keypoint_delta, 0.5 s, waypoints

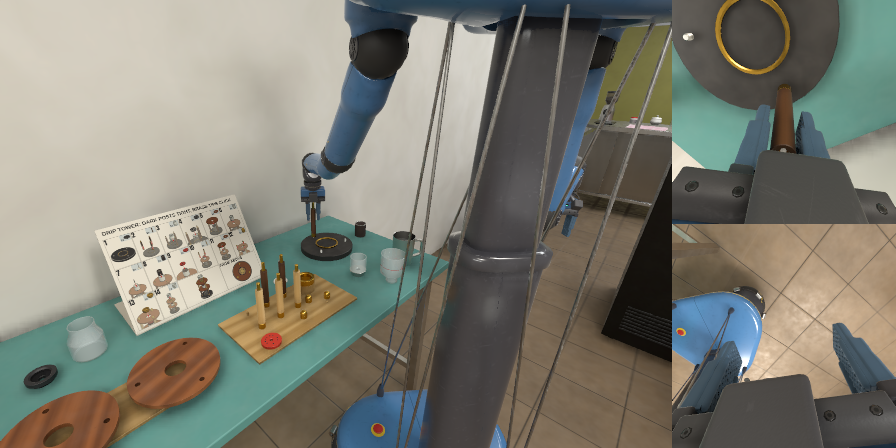R 726 488 1037, 0 100 0, 100 0 8, 94. L -86 546 1290, 0 100 0, -99 0 -10, 29. Base. Camera 662, 0 41 91, 100 -1 0

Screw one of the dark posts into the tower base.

R500500500 L501501501528499503471499495 B500500500
